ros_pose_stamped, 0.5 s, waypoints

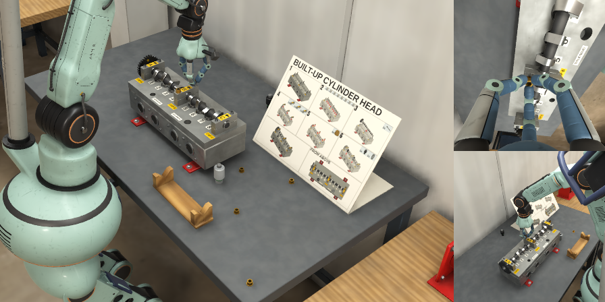R 423 86 1016, 1 0 -100, -95 31 -1, 9, tips 0 -12 146, 10 6 146, -11 6 146. Base. Camera -476 -1208 1988, 49 61 -62, 79 -62 1
pose: {position: {x: 0.4232, y: 0.0861, z: 1.0159}, orientation: {x: -0.589, y: 0.808, z: -0.002, w: 0.006}}
gripper: {position: 0.0086}
thumb: {thumb_x: 0.0000, thumb_y: -0.0124, thumb_z: 0.1463}
index: {index_x: 0.0102, index_y: 0.0060, index_z: 0.1462}
middle: {middle_x: -0.0114, middle_y: 0.0058, middle_z: 0.1460}
base: {forward: 0.0000, left: 0.0000, turn_left: 0.000}

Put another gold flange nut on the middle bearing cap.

pose: {position: {x: 0.4230, y: 0.0859, z: 1.0101}, orientation: {x: -0.546, y: 0.838, z: -0.002, w: 0.006}}
gripper: {position: 0.0000}
thumb: {thumb_x: 0.0000, thumb_y: -0.0053, thumb_z: 0.1429}
index: {index_x: 0.0018, index_y: 0.0009, index_z: 0.1418}
middle: {middle_x: -0.0040, middle_y: 0.0013, middle_z: 0.1420}
